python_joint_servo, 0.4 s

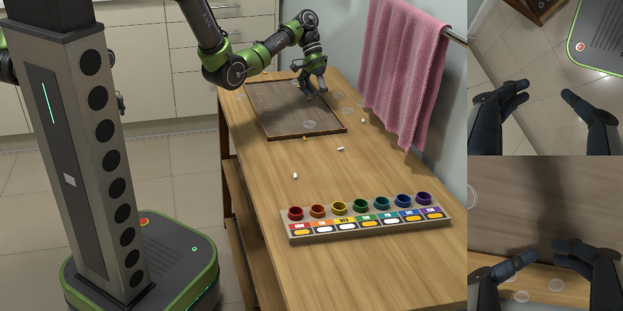R joints 12 17 87 -42 -111 -88, 528 -386 799, 0 0 -100, 46 89 0, 18, tips 0 -18 129, 12 17 131, -12 17 131. L joints 8 -43 123 0 -99 0, 189 237 687, 34 5 -94, -93 -14 -34, 49, tips 0 34 146, 12 -33 147, -12 -33 147. Torso joints 577. Base. Camera -733 -982 1482, 67 49 -55, 58 -81 -3
right.servo_j([0.208, 0.305, 1.521, -0.728, -1.938, -1.528])
right.gripper.move(0.018)
right.move_thumb(0.000, -0.018, 0.129)
right.move_index(0.012, 0.017, 0.131)
right.move_middle(-0.012, 0.017, 0.131)
left.servo_j([0.143, -0.757, 2.145, 0.000, -1.736, 0.004])
left.gripper.move(0.049)
left.move_thumb(0.000, 0.034, 0.146)
left.move_index(0.012, -0.033, 0.147)
left.move_middle(-0.012, -0.033, 0.147)
torso.move(0.577)
base.move(0.000, 0.000, 0.000)

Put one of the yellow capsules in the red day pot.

right.servo_j([0.168, 0.358, 1.438, -0.712, -1.945, -1.469])
right.move_thumb(0.000, -0.019, 0.129)
left.servo_j([0.143, -0.758, 2.146, 0.000, -1.735, 0.003])
base.move(0.000, 0.000, 0.001)
